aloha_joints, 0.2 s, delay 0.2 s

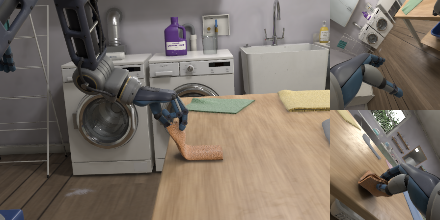R joints 26 40 14 111 88 -66 -34, 645 -423 70, 0 -40 -92, 0 -92 40, 6, tips 13 28 104, 20 46 105, 5 47 105, -9 34 55. L joints 2 9 31 117 134 -29 -117, 641 -41 215, 0 0 -100, -100 0 0, 81, tips 13 10 103, 18 -89 104, 3 -89 105, -11 -90 102. Torso joints 524. Camera -290 -481 318, 97 9 -22, 7 -100 -6
[0.030, 0.162, 0.535, 2.034, 2.335, -0.510, -2.040, 1.00, 0.013, 0.010, 0.103, 0.018, -0.089, 0.104, 0.003, -0.089, 0.105, -0.011, -0.090, 0.102, 0.457, 0.698, 0.252, 1.944, 1.542, -1.144, -0.597, 0.07, 0.013, 0.028, 0.104, 0.020, 0.046, 0.105, 0.005, 0.047, 0.105, -0.009, 0.034, 0.055, 0.524]

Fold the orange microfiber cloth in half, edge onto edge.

[0.029, 0.162, 0.535, 2.033, 2.335, -0.511, -2.041, 1.00, 0.013, 0.010, 0.103, 0.018, -0.089, 0.104, 0.003, -0.089, 0.105, -0.011, -0.090, 0.102, 0.576, 0.657, 0.303, 1.895, 1.627, -1.019, -0.767, 0.05, 0.013, 0.030, 0.104, 0.019, 0.046, 0.105, 0.005, 0.047, 0.105, -0.009, 0.034, 0.054, 0.524]
